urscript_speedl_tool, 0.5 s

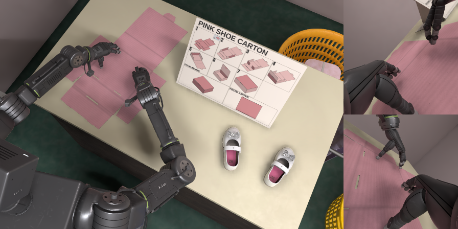R -136 1257 618, -8 97 24, -28 -25 93, 81, tips 13 -10 103, 18 89 104, 3 90 105, -11 90 102, -24 88 86. L -260 1259 733, 18 97 15, -75 23 -63, 81, tips 13 10 103, 18 -89 104, 3 -90 105, -11 -90 102, -24 -88 86. Base. Camera 1281, 0 93 36, 100 0 0

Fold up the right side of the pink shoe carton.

speedl(in_tool([-0.001, -0.001, 0.003, 0.00, 0.00, 0.00]), a=5) # right
rq_move(0) # right
set_thumb([0.000, 0.000, 0.000]) # right
set_index([0.000, 0.000, 0.000]) # right
set_middle([0.000, 0.000, 0.000]) # right
set_ring([0.000, 0.000, 0.000]) # right
set_little([0.000, 0.000, 0.000]) # right
speedl(in_tool([0.000, 0.002, 0.002, 0.00, 0.00, 0.00]), a=5) # left
rq_move(0) # left
set_thumb([0.000, 0.000, 0.000]) # left
set_index([0.000, 0.000, 0.000]) # left
set_middle([0.000, 0.000, 0.000]) # left
set_ring([0.000, 0.000, 0.000]) # left
set_little([0.000, 0.000, 0.000]) # left
set_base([0.000, 0.000, 0.000])
